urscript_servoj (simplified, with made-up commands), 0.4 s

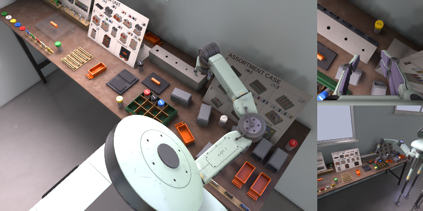R joints 20 108 -85 85 -83 80 35, 795 282 141, 29 19 -94, 54 -84 0, 56. Torso joints 587. Base. Camera 0 -131 1143, 41 37 -83, 67 -74 0
servoj([0.3410, 1.8909, -1.4801, 1.4917, -1.4564, 1.3952, 0.6161])
rq_move(135)
set_torso([0.587])
set_base([0.000, 0.000, 0.0000])

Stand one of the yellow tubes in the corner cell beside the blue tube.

servoj([0.0678, 1.8510, -1.5991, 1.0124, -1.5621, 1.3500, 0.6203])
set_base([0.000, 0.000, 0.0001])
